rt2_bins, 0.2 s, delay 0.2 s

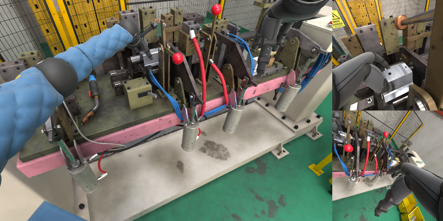R 539 -48 358, 0 0 -100, 100 0 0, 96, tips 17 -13 122, 29 106 124, 6 107 125, -18 107 121. L 783 365 181, 38 -26 -89, -70 -70 -9, 41, tips 19 -19 124, 26 -76 124, 6 -76 124, -14 -43 57. Camera 103 29 553, 67 24 -70, 34 -94 0

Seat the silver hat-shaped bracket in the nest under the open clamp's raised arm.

0 128 128 128 128 128 128 0 128 128 128 128 128 128 128 128 128 128 128 128 128 128 122 128 128 128 186 127 127 128 128 128 128 128 128 128 128 128 128
